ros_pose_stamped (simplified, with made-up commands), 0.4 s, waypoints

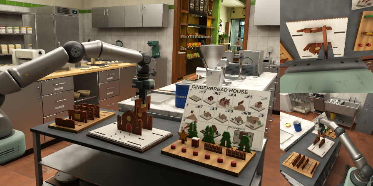R 649 -351 191, 0 0 -100, -8 -100 0, 7. Base. Camera -559 -1045 525, 84 50 -20, 51 -86 1
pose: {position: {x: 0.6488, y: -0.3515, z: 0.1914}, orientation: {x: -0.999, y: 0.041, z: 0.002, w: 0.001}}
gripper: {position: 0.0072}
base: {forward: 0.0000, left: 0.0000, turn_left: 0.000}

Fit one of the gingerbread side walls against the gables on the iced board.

pose: {position: {x: 0.6482, y: -0.3510, z: 0.1353}, orientation: {x: -0.999, y: 0.050, z: 0.000, w: 0.001}}
gripper: {position: 0.0000}
base: {forward: 0.0000, left: -0.0001, turn_left: 0.000}
